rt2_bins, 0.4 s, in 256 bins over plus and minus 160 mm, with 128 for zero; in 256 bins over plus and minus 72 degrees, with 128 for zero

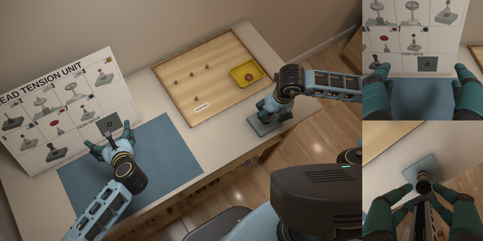R 356 -273 102, 0 0 -100, -50 -87 0, 34, tips 19 -25 131, 19 25 132, -19 25 131, -19 -24 131. L 530 222 151, 82 0 -57, 0 -100 0, 112, tips 19 66 131, 19 -66 131, -19 -66 131, -19 66 131. Base. Camera 109 214 1062, 36 -21 -91, -50 -86 0

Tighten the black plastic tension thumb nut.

0 129 116 127 128 128 207 176 128 128 128 128 128 128 128 128 128 128 128 128 128 128 128 128 128 128 0 128 128 128 128 128 128 128 128 128 128 128 128 128 128 128
